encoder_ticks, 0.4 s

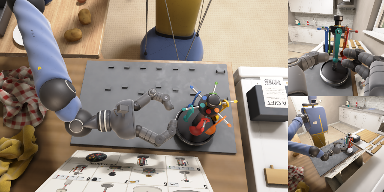R joints 81 33 -79 78 -32 59 151, 868 71 1016, -30 95 -9, 95 30 1, 30, tips 0 -27 158, 15 26 160, -15 25 160. Torso joints 529. Base. Camera 1040 47 1555, -37 -12 -92, -21 98 -5
2966,2422,1154,2938,1686,2718,3769,30,0,-27,158,15,26,160,-15,25,160,529,0,0,2048

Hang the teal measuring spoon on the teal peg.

3121,2441,1104,3010,1430,2543,3628,30,0,-27,159,15,26,160,-15,25,160,530,0,0,2048
